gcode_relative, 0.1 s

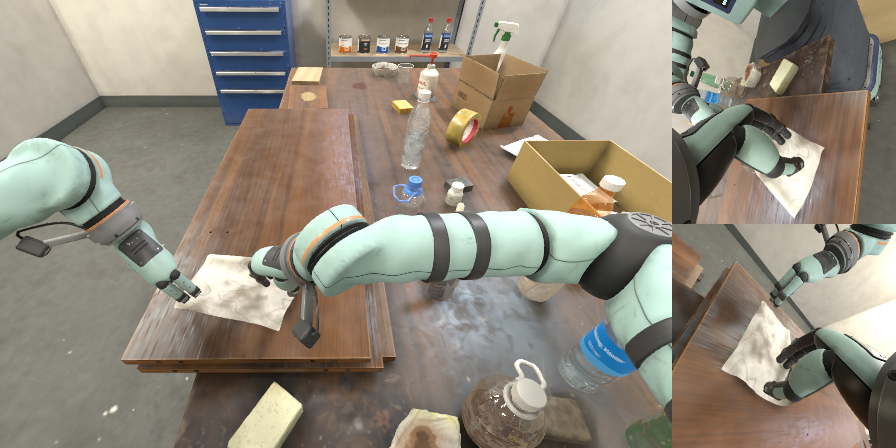R 486 82 101, 23 0 -97, 45 89 11, 30, tips 13 18 105, 17 60 106, 3 61 105. L 486 238 100, 24 0 -97, 55 82 14, 30, tips 13 -18 104, 18 -60 105, 4 -61 105. Camera 219 0 482, 73 -2 -69, -2 -100 1

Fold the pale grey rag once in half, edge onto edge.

T1 G91 G1 X-1.9 Y0.8 Z0.3 A-0.1 B0.6 C-2.5 S29.5
T1 M100 (thumb) -0.1 1.1 0.0
T2 G91 G1 X0.0 Y0.0 Z0.0 A-0.5 B1.1 C4.0 S28.9
T2 M100 (middle) 0.3 1.4 0.2
